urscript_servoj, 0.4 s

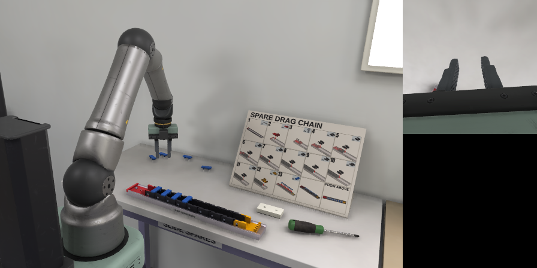R joints -8 35 11 98 -8 48 -16, 555 148 87, -1 0 -100, 63 -78 0, 35. Torso joints 531. Base. Camera -469 -567 603, 83 45 -32, 48 -88 2
servoj([-0.1388, 0.6037, 0.1906, 1.7112, -0.1426, 0.8457, -0.2852])
rq_move(174)
set_torso([0.531])
set_base([0.000, 0.000, 0.0000])

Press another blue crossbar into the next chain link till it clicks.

servoj([-0.2010, 0.7695, 0.2471, 1.4233, -0.2083, 0.9732, -0.4414])
set_base([0.000, 0.000, 0.0004])
